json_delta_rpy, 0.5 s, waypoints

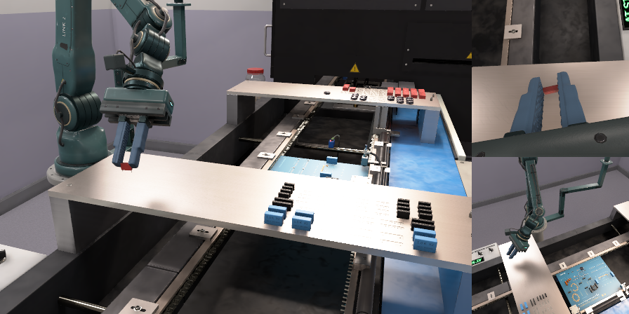R 283 -238 1059, 11 -67 -74, -98 -18 1, 17. Camera 671 -797 1310, -31 88 -35, 94 33 0

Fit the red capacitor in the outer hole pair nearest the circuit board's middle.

{"arm": {"position": {"x": 68.8, "y": 119.4, "z": 10.3}, "rotation": {"roll": 5.2, "pitch": 1.6, "yaw": 21.9}, "grip": 0.00}}
